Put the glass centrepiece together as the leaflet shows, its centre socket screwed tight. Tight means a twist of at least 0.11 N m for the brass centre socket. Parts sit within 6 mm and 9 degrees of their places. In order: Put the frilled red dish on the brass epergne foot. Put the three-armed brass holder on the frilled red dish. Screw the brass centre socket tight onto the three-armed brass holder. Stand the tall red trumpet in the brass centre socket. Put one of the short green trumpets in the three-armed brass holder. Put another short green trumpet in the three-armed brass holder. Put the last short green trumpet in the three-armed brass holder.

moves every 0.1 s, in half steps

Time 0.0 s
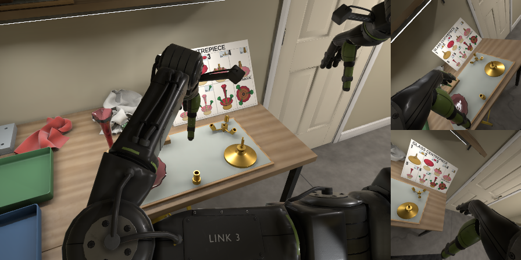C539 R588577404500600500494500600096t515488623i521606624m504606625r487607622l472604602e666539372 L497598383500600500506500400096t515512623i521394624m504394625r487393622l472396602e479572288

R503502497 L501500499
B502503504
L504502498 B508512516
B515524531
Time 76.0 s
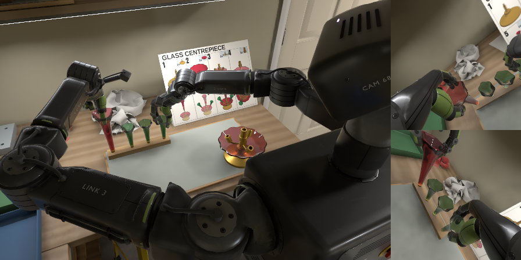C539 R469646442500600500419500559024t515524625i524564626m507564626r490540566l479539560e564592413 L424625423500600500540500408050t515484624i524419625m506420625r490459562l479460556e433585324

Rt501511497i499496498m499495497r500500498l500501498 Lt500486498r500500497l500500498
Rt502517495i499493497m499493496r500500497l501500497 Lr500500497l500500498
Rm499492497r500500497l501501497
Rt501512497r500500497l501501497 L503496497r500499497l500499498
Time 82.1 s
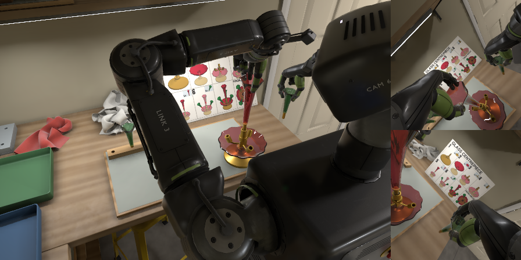C539 R580621450500600500438500578019t514528624i523562625m506563625r489543556l478542551e666584403 L540594424499600506515506401047t515483624i524420626m506422625r490457556l478458551e474556364

L500514497
L498518496
L498520496
L498522496
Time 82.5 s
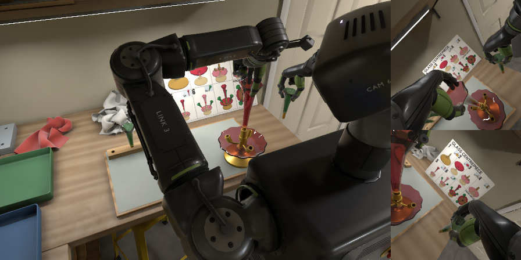C539 R580621450500600500438500578019t514528624i523562625m506563625r489543556l478542551e666584403 L540598424499600506515506401047t515483624i524420626m506422625r490457556l478458551e473557365

L500520497
L500514497
L501506496
hold
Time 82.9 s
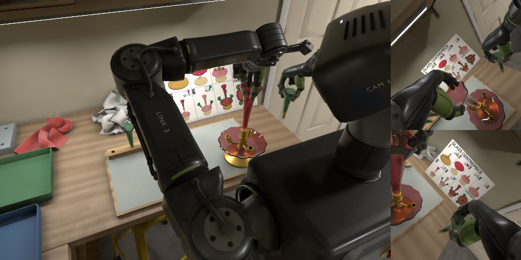C539 R580621450500600500438500578019t514528624i523562625m506563625r489543556l478542551e666584403 L540600424499600506515506401047t515483624i524420626m506422625r490457556l478458551e473558365

hold
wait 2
R481500496492506506500i499492497m501492496e489488509 Lt500493499i500504499m500503499
R463500496482512513500 Lt500501500i500501500m500501500
R453500495478516515500 L497500497t500502500i500498500m500498500
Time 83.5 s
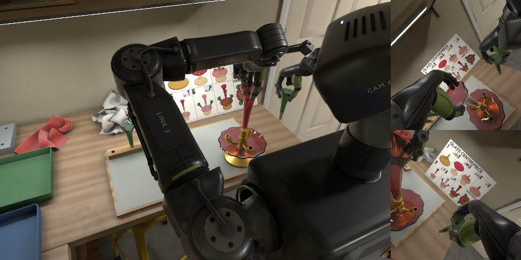C539 R576621449495600493441503581019t514528624i524561625m507563625r489543556l478542551e664583405 L540600424499600506515506401048t514484624i524420625m506422625r490457556l478458551e473558365

R453500492477516516500 Lt500504500i500496500m500496500
R453500492475516518500 Lt500511500i500489500m500489500r500501502l500501501
R453500492475518518500 L500496497t500520500i500481500m500481500r500503503l500502504
R454500493477518516500t502511498i498493498m499492497 L498472496t501516500i500487500r500502506l500501503
